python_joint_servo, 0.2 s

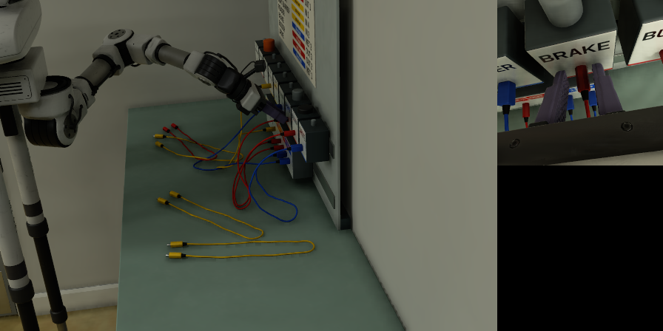R joints -64 105 83 121 119 64 -68, 817 13 196, 77 0 -64, 0 -100 0, 28. Torso joints 605. Base. Camera 531 -1659 871, 10 90 -43, 99 -14 -6
arm.servo_j([-1.123, 1.826, 1.450, 2.107, 2.084, 1.119, -1.195])
arm.gripper.move(0.028)
torso.move(0.605)
base.move(0.000, 0.000, 0.000)

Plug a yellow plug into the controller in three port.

arm.servo_j([-1.169, 1.840, 1.407, 2.169, 2.054, 1.139, -1.203])
